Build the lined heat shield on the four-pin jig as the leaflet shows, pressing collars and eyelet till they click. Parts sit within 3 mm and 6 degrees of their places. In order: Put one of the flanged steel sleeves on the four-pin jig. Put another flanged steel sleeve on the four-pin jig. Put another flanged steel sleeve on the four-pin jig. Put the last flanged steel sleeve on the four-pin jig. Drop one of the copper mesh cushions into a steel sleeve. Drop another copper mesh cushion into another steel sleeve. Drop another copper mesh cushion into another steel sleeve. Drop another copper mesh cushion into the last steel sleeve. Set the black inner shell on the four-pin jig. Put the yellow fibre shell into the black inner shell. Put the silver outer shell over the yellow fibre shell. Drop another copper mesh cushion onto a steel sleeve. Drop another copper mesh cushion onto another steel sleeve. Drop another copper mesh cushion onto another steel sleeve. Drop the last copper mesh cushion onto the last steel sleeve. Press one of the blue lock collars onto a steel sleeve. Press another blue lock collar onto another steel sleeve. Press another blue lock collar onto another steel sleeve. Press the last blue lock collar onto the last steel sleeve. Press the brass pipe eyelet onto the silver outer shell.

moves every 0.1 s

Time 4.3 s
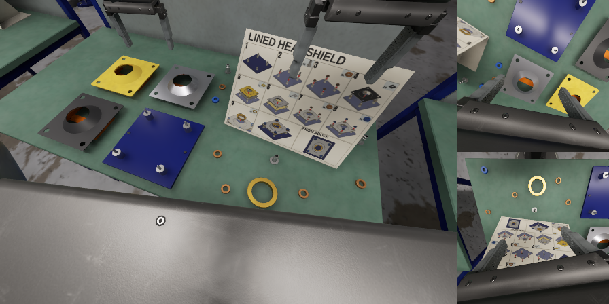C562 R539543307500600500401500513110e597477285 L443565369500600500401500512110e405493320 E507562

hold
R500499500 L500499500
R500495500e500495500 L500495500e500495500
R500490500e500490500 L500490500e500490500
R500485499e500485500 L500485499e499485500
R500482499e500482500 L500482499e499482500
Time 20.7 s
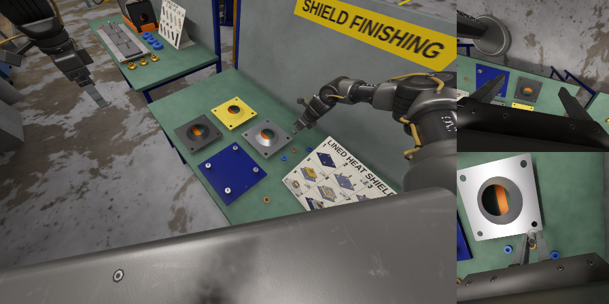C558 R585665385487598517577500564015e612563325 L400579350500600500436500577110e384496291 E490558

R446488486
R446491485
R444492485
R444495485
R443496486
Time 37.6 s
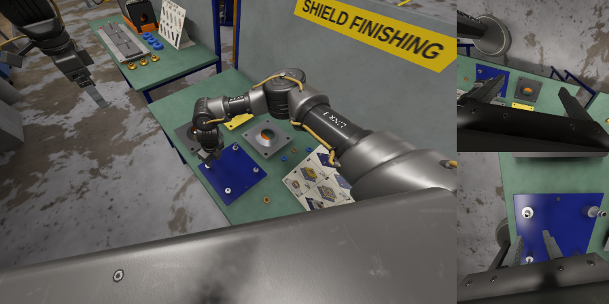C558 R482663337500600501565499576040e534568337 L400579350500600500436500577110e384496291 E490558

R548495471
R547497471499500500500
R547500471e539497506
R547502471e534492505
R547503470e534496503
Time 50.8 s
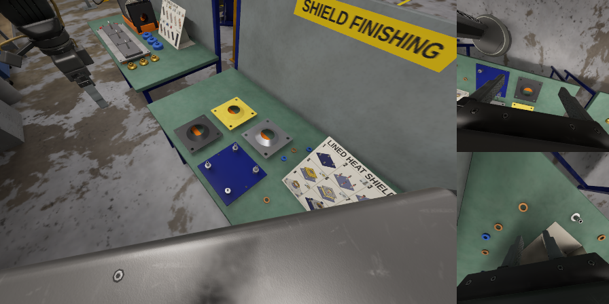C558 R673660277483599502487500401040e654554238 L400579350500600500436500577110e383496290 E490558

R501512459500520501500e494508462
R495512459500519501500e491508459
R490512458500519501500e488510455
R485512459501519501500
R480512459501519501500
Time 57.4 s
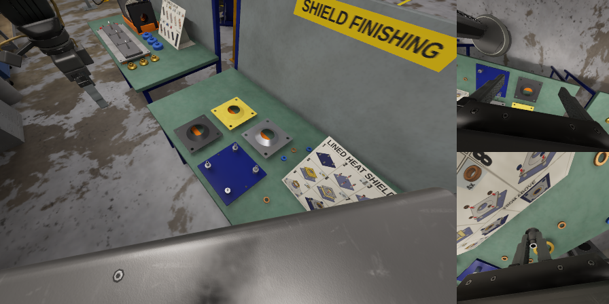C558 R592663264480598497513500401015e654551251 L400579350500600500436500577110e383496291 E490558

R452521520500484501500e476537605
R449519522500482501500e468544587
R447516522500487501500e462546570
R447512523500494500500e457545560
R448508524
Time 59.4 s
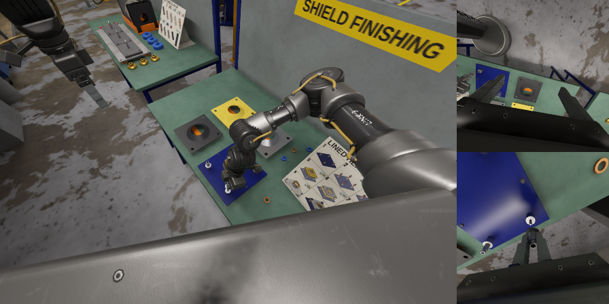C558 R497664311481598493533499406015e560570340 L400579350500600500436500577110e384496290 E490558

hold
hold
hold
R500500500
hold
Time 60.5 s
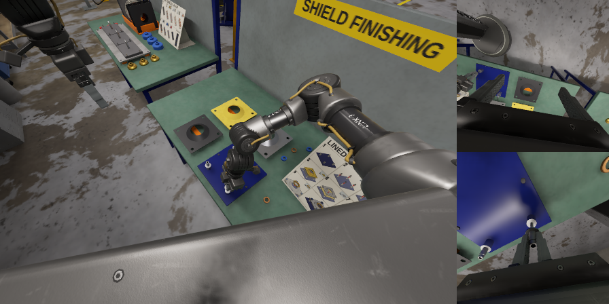C558 R496670311481598493533499406015e560575339 L400579350500600500436500577110e384496291 E490558

R500515500
R500513500
R500513499
R500514500
R501511500
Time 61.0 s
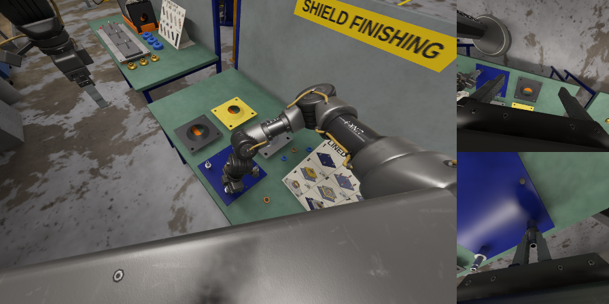C558 R496677311481598493533499406015e560580337 L400579350500600500436500577110e384496291 E490558

R501506500
hold
hold
hold
R501500500500500500517
hold
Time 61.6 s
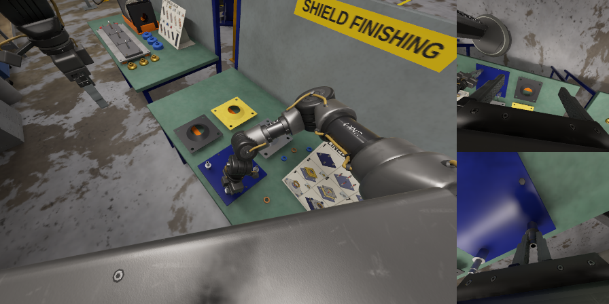C558 R496679311481598493533500406015e561582337 L400579350500600500436500577110e384496291 E490558

hold
hold
hold
hold
R499494500
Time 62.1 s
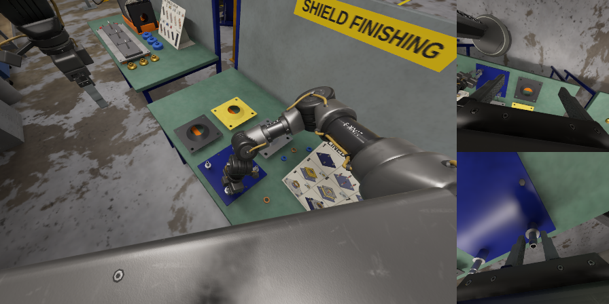C558 R496679311481598493533500406032e561581337 L400579350500600500436500577110e384496291 E490558

R500483500e498486505
R503471503500500500518e502476508
R509462507e508468509
R520463516500502499500
R532476526501504497500
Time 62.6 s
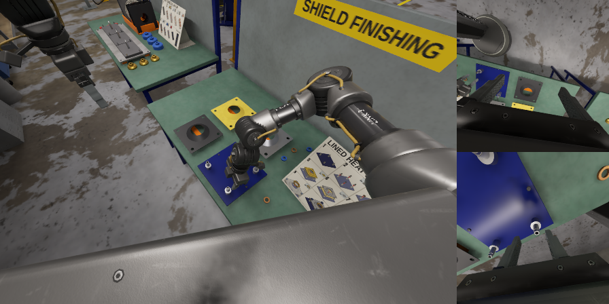C558 R502663316481598494531500405050e565569340 L400579350500600500436500577110e384496291 E490558

R541489533501505497500
R544495535501506497500
R545497536500506497500
R544499535500505497500e535486494
R544502535501505497500
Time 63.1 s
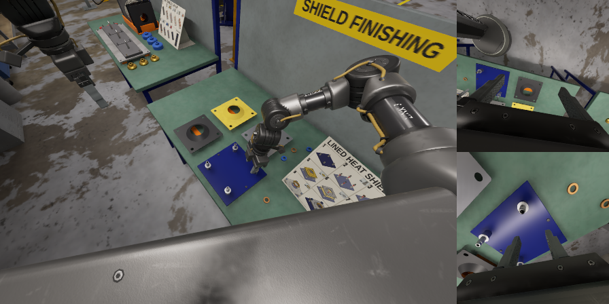C558 R524661333486599496522499402050e585562338 L400579350500600500436500577110e383496290 E490558

R544504535501504497500
R545506534501504497500
R545507534501505497500
R545509533501505497500
R546509532501505497500e518499492
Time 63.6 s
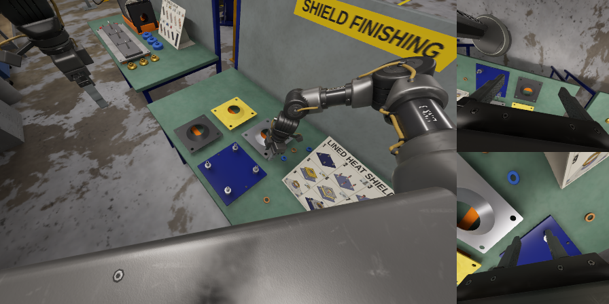C558 R547665350491600498514500401050e599560333 L400579350500600500436500577110e383496290 E490558

R546509530501504497500e517498492
R547509529501505497500e514499493
R548510527500505497500e511502494
R549510525500505497500e510503494
R550511524501505497500e508504495
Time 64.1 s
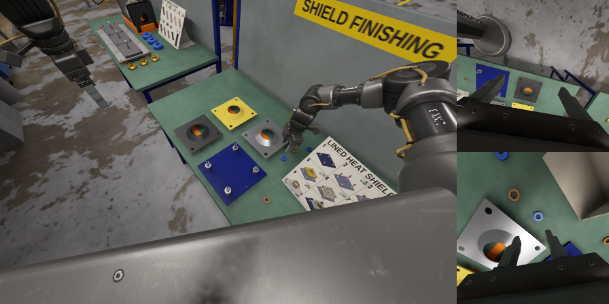C558 R569670363495600499506499400050e606560330 L400579350500600500436500577110e384496291 E490558

R550511522501505497500
R543510518501505497500
R532508512501504497500
R519504508
R509502503500501499500
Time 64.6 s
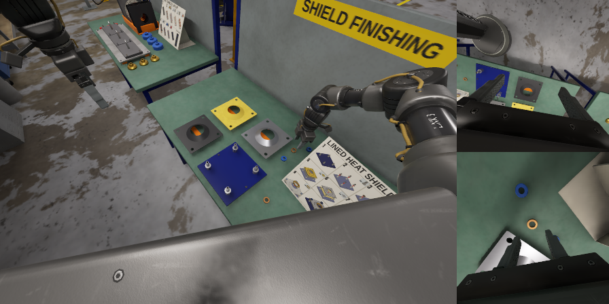C558 R589674371499600500499500400050e607563328 L400579350500600500436500577110e383497291 E490558

hold
R500500500
hold
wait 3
R500510500
R500521500
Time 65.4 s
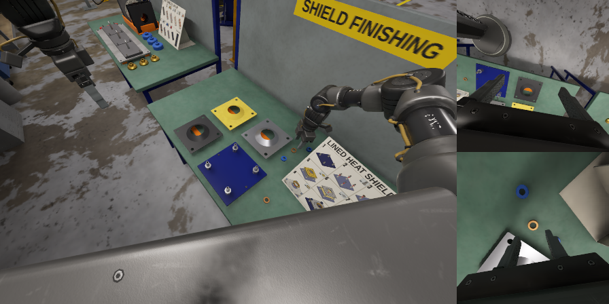C558 R589675372500600500499500400050e607565329 L400579350500600500436500577110e383497291 E490558

R500529499
R500530500
R500528500
R500522500
R500514500
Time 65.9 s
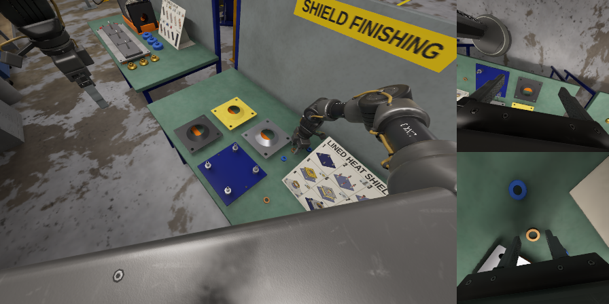C558 R589690371500600500499500400050e600575329 L400579350500600500436500577110e383497290 E490558

R500507500
hold
hold
R500500500501500500460
R500500500500500500460
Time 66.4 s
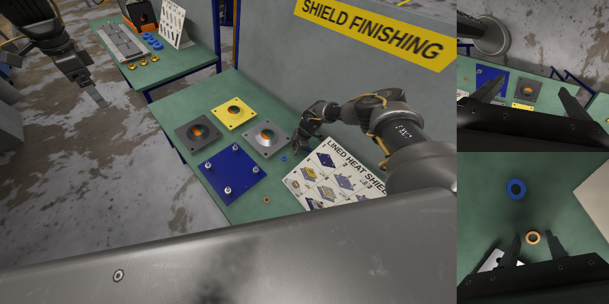C558 R589692372500600500499500400050e600577329 L400579350500600500436500577110e383497291 E490558

R500500500500500500460
R500499500500500500464
hold
hold
R500498500
R500488500
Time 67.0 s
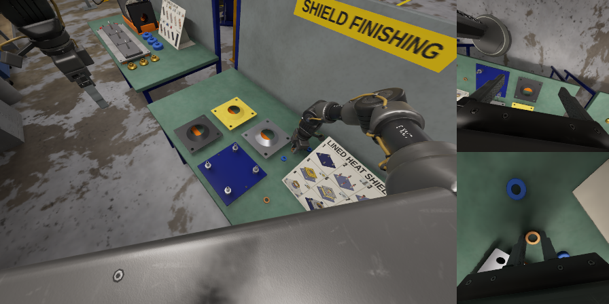C558 R590691371500600500499500400028e600577329 L400579350500600500436500577110e383497291 E490558

R498477500
R486468499e508474505
R471465498e502472507
R456471498e490480510
R447481498e480490512
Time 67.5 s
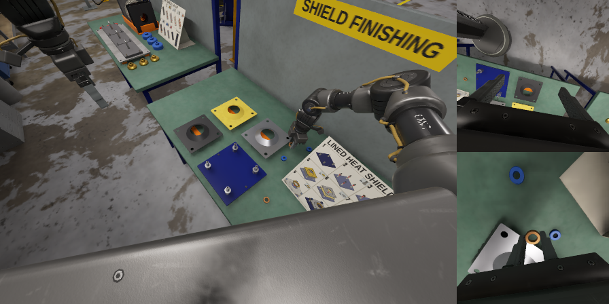C558 R579677371500600501499501400028e602565331 L400579350500600500436500577110e383496291 E490558

R442488498e471495514
R441489499
R442489499
R442489498
R442488497
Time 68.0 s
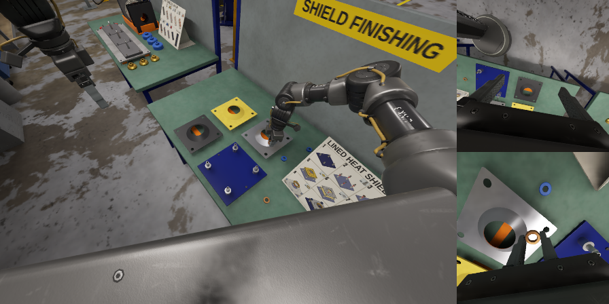C558 R550671371500600500499500400028e586564337 L400579350500600500436500577110e383497290 E490558

R443488498
R442489498
R443489498e454497507
R443489498e452495505
R446489499
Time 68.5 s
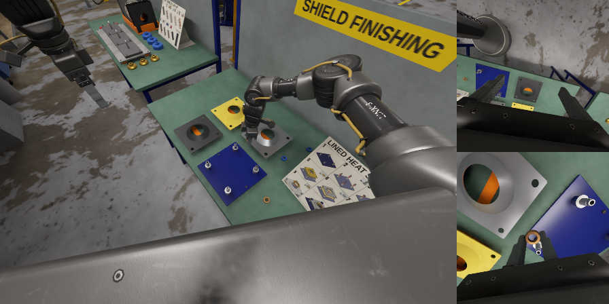C558 R520665370500600500499500400028e564563341 L400579350500600500436500577110e384496290 E490558

R457491498
R470494499
R485497499
R494499500
hold
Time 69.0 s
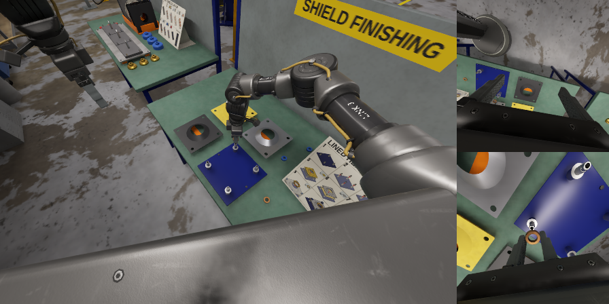C558 R507662370500600500499500400028e552562341 L400579350500600500436500577110e384496291 E490558

hold
hold
hold
hold
R500499500
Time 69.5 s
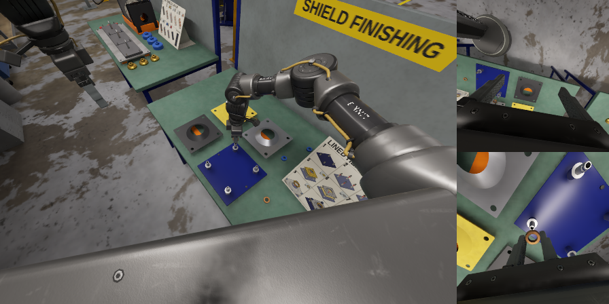C558 R506662370500600500499500400028e552562341 L400579350500600500436500577110e384496291 E490558

hold
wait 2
R501509500
R502518501
R502522500
R501520501
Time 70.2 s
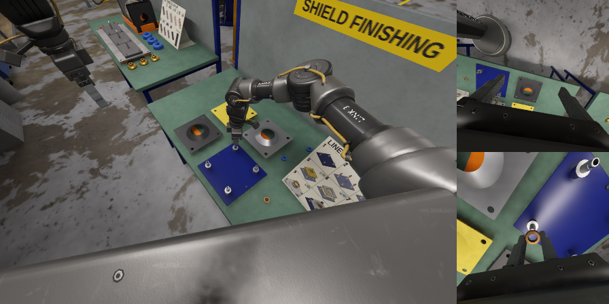C558 R507668370500600500499500400028e550566341 L400579350500600500436500577110e384496291 E490558

R501517500
R500513500
R500513500
R500514500
R500516500
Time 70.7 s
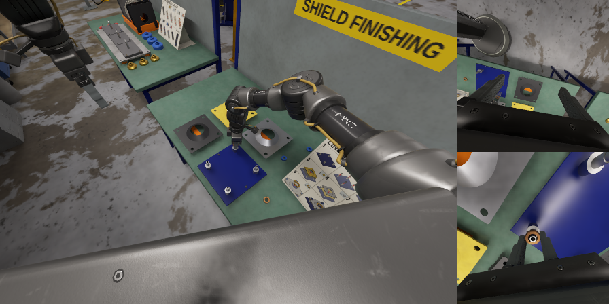C558 R507675370500600500499500400028e548572339 L400579350500600500436500577110e384496291 E490558

R500516500
R500511500
hold
R500501500
hold
hold
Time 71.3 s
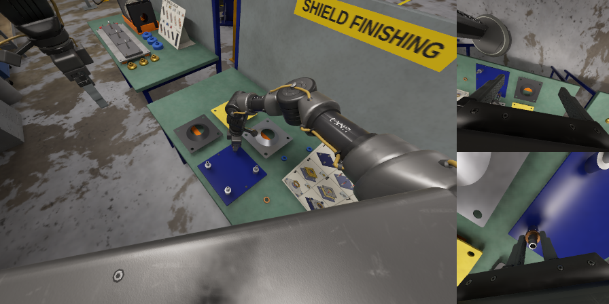C558 R507680370500600500499500400028e546576338 L400579350500600500436500577110e384496291 E490558

R500500500500500500514
hold
hold
hold
R500493500
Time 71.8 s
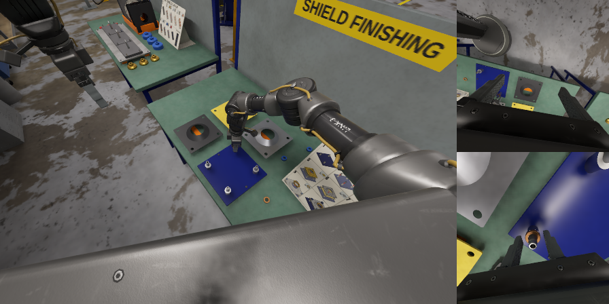C558 R507680370500600500499500400042e546576338 L400579350500600500436500577110e384496290 E490558

R500482500
R505469501500500500508e514474509
R513459500
R527461503
R543474504
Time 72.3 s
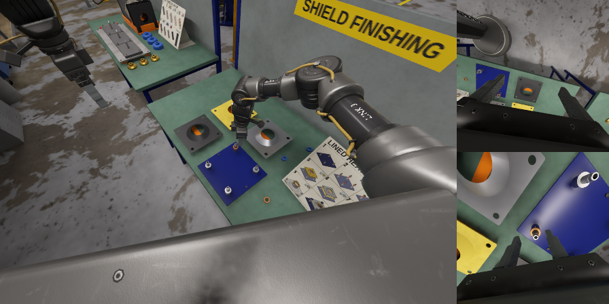C558 R514664371500600501499501400050e556564341 L400579350500600500436500577110e384496291 E490558

R555488506
R559494506
R559494507
R559494507e544488494
R558494506
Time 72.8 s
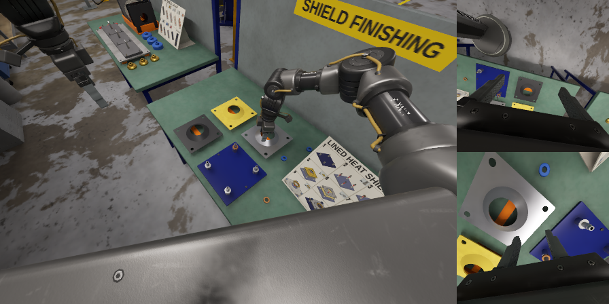C558 R544661374500600500499500400050e580558340 L400579350500600500436500577110e383496290 E490558

R558494506
R557494506
R559495507500500499500
R558495506
R559496505e529492487
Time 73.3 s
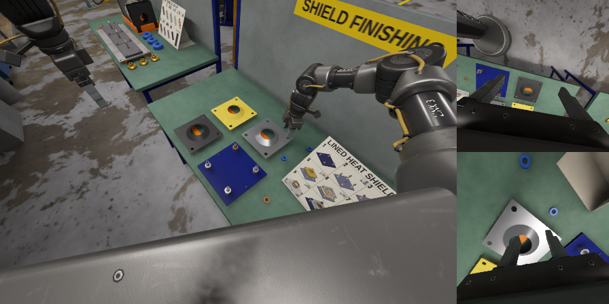C558 R570658377500600500499500400050e599555334 L400579350500600500436500577110e383496290 E490558

R558497502
R558500498
R558503495
R558507491
R555510485
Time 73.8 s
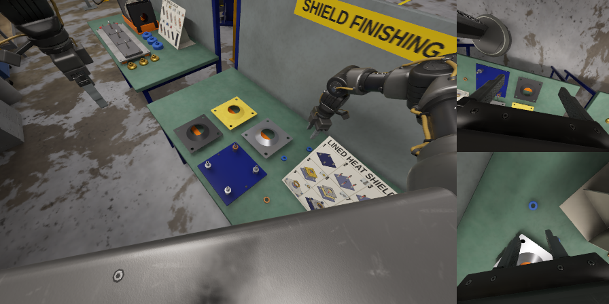C558 R603659375500600500499500400050e613554326 L400579350500600500436500577110e384496290 E490558

R553512478
R549513472
R546513467
R545514464
R544515463
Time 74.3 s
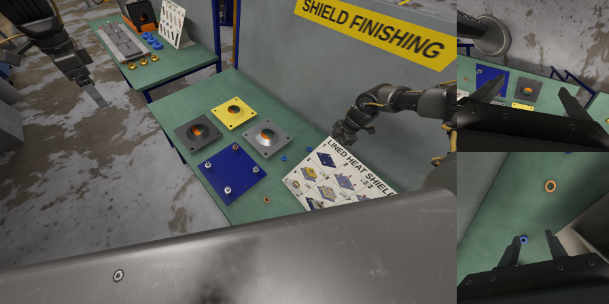C558 R627666359500600500499500400050e628556313 L400579350500600500436500577110e384496290 E490558

R543515465e525509469
R544515465e523510469
R538513469
R528510476
R517506485
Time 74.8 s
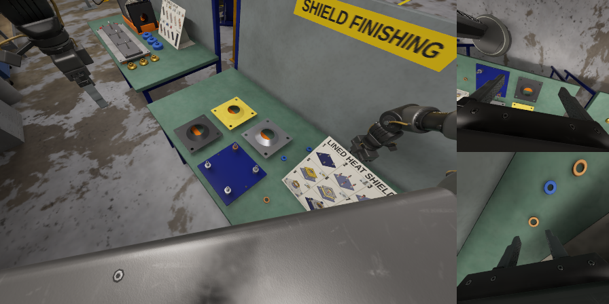C558 R645673344500600500499500400050e638560300 L400579350500600500436500577110e383496291 E490558

R508502494
hold
R500500500
hold
hold
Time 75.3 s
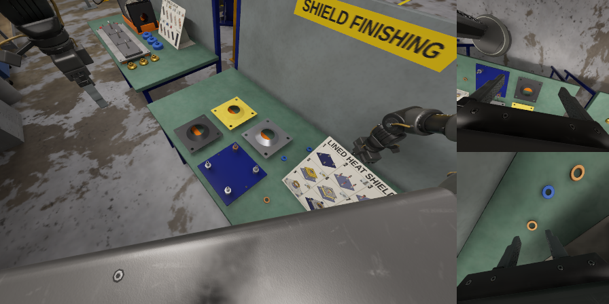C558 R647673343500600500499500400050e639560298 L400579350500600500436500577110e384496290 E490558

hold
hold
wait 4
R499499500
hold
hold
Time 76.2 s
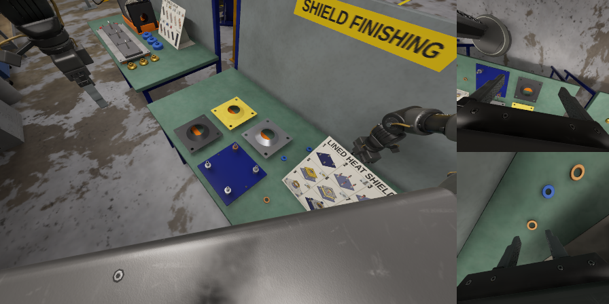C558 R647673343500600500499500400050e639560298 L400579350500600500436500577110e384496290 E490558

R500500500
hold
R500502500
R500511500
R500522501
R500530501
R500532502
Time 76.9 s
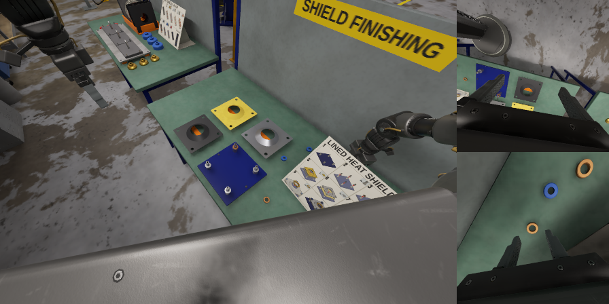C558 R647681343500600500499500400050e636566301 L400579350500600500436500577110e384496291 E490558

R500529501
R500523500
R500514500
R500507500
hold
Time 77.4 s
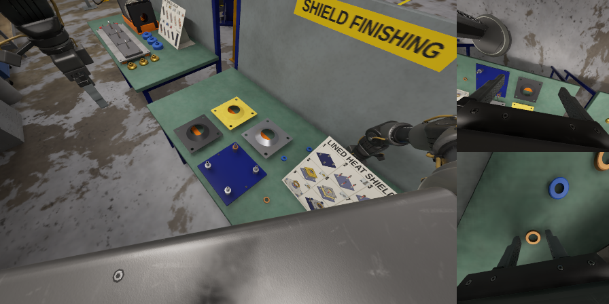C558 R647691344500600500499500400050e631574304 L400579350500600500436500577110e383496290 E490558

hold
hold
R500500500500500500460
R500500500500500500460
R499500499500500500460
R499499499500500500460
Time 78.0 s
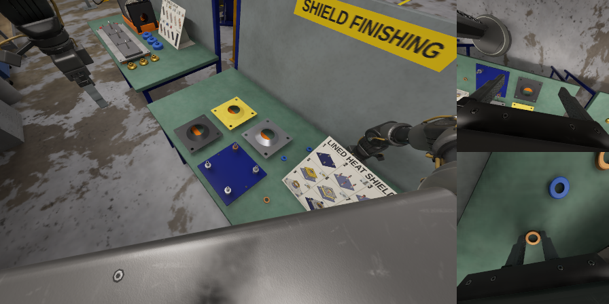C558 R647691344500600500499500400029e631574304 L400579350500600500436500577110e383496290 E490558

R500499500500500500469
hold
R500494500
R500484499
R496470503
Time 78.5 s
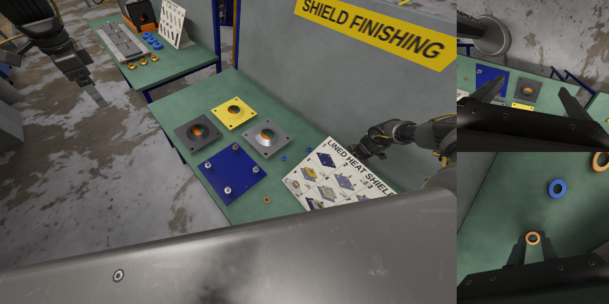C558 R647688344500600500499500400029e633572303 L400579350500600500436500577110e383496290 E490558

R489459508
R479456516e505470503
R471460523
R464464528
R463467529
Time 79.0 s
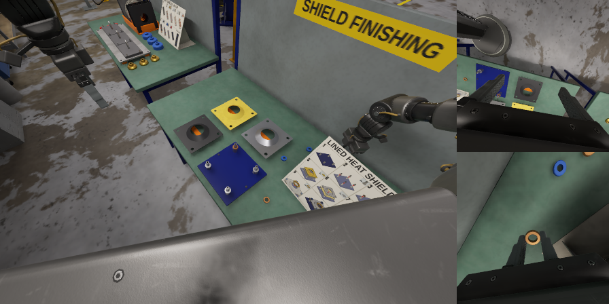C558 R634667354500600500499500400029e635559305 L400579350500600500436500577110e384496291 E490558

R462466530
R463467529
R462468527
R459470527
R455475523
